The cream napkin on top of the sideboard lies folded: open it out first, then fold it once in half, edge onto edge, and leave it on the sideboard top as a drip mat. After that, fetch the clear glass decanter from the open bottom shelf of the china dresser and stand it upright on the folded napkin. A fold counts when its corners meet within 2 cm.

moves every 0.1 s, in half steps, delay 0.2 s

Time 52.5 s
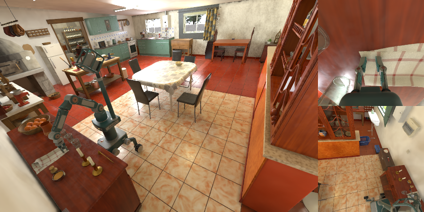C534 R241746460498600498439497421021

R491478495498512500500
R485474487498524500509
R473462473496544502500
R462454460492560503505
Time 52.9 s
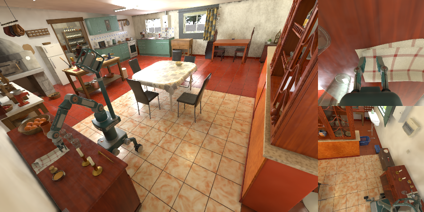C534 R239743459498600497434496425027

R453460451490570501500
R446472447490574501503
R440486442490576501500
R437496438488576499500
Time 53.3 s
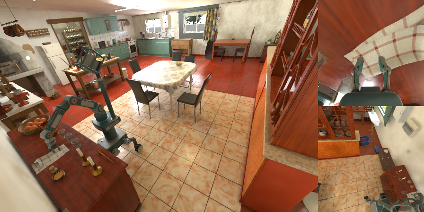C534 R229735448494600493405492469037

R437500436486574497500
R437498436484574498500
R440498440484574498500
R444498443486568497500
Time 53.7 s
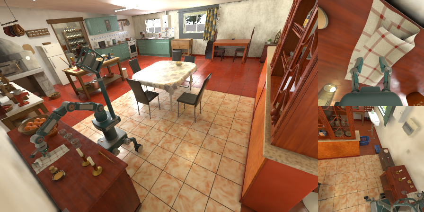C534 R217735436490599489402492518037

R458498458490550499500
R473498475492532499500
R487498487494516501500
R496498498498506500500
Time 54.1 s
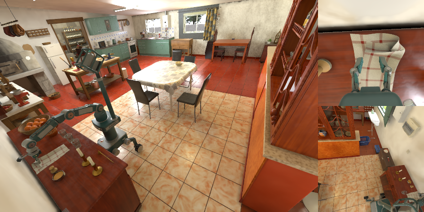C534 R206735424486598486420497560037

hold
hold
R500506500498500500500
R498520498496500502500
R498536496496500502500
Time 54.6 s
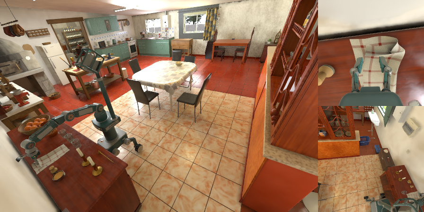C534 R205735423485598485422497563038

R498542496496498502500
R500540496496498500500
R500530500
R498518502
